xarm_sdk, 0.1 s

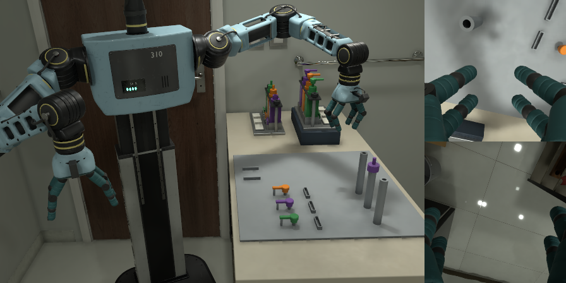R 471 -231 247, 0 0 -100, 0 100 0, 112, tips 19 -66 131, 19 66 131, -19 66 131, -19 -66 131. L 325 566 234, -1 -1 -100, -8 -100 1, 38, tips 19 28 131, 19 -27 131, -19 -28 131, -19 27 131. Base. Camera 1246 -188 720, -86 29 -43, 34 94 -4
right.set_servo_cartesian([470.7, -230.7, 247.2, -179.9, -0.1, 180.0])
right.set_gripper_position(850)
right.move_thumb(18.6, -65.9, 131.2)
right.move_index(18.6, 65.7, 131.2)
right.move_middle(-18.6, 65.7, 131.2)
right.move_ring(-18.6, -65.7, 131.2)
left.set_servo_cartesian([325.4, 566.0, 233.6, 179.4, 0.7, -4.4])
left.set_gripper_position(292)
left.move_thumb(18.5, 27.6, 130.7)
left.move_index(18.6, -27.1, 130.7)
left.move_middle(-18.6, -27.9, 130.6)
left.move_ring(-18.6, 27.4, 130.8)
base.move(0.0, 0.0, 0.0)

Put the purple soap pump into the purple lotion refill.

right.set_servo_cartesian([470.6, -230.8, 247.1, -180.0, -0.1, 180.0])
left.set_servo_cartesian([357.9, 566.1, 232.6, 179.9, 0.3, 6.1])
left.set_gripper_position(291)
left.move_thumb(18.5, 27.3, 130.5)
left.move_index(18.6, -27.1, 130.6)
left.move_middle(-18.6, -28.0, 130.8)
left.move_ring(-18.6, 27.2, 130.9)
